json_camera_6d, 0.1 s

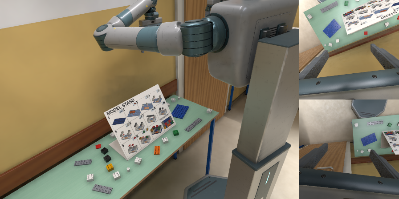R 406 -440 1208, 8 85 52, -87 32 -39, 128. L 18 -309 1179, 8 85 52, -87 32 -39, 128. Base. Camera 853, -8 -85 -52
{"right": {"position": [0.406, -0.440, 1.208], "rotation": [0.495, 0.415, -0.763, -0.865, 0.320, -0.387], "gripper": 0.128}, "left": {"position": [0.018, -0.309, 1.179], "rotation": [0.495, 0.415, -0.764, -0.865, 0.319, -0.387], "gripper": 0.128}, "base": [0.000, 0.000, 0.000]}

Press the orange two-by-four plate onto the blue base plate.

{"right": {"position": [0.407, -0.440, 1.209], "rotation": [0.495, 0.416, -0.763, -0.865, 0.320, -0.387], "gripper": 0.128}, "left": {"position": [0.008, -0.309, 1.172], "rotation": [0.495, 0.415, -0.763, -0.865, 0.319, -0.387], "gripper": 0.088}, "base": [0.000, 0.000, 0.000]}
